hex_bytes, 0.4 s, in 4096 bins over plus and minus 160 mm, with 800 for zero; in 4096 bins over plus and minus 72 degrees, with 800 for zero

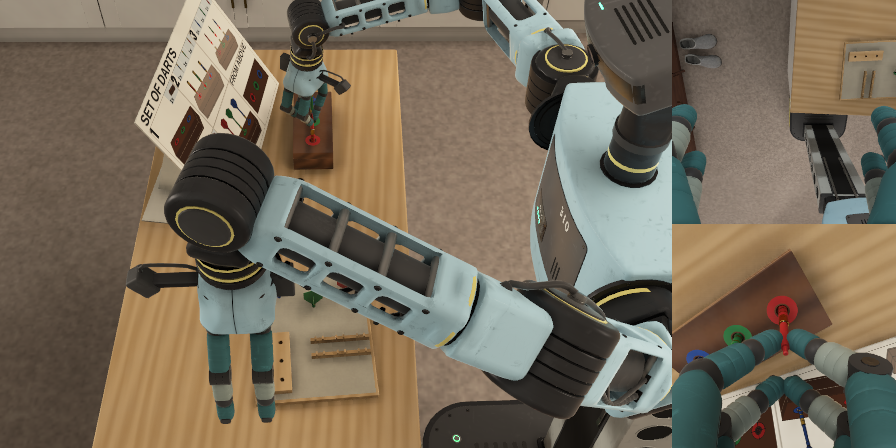R -72 1076 1156, -7 100 4, -51 0 -86, 1, tips 18 -8 131, 19 9 132, -19 6 130, -19 -6 130. L -90 669 396, 0 100 0, -3 0 100, 112, tips 19 66 131, 19 -66 131, -19 -66 131, -19 66 131. Base. Camera 1194, -1 78 63, 100 1 0

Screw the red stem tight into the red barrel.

8057B28018317F4A37FFF800800800800800800800800800800800800800800800800800800000800800800800800800800800800800800800800800800
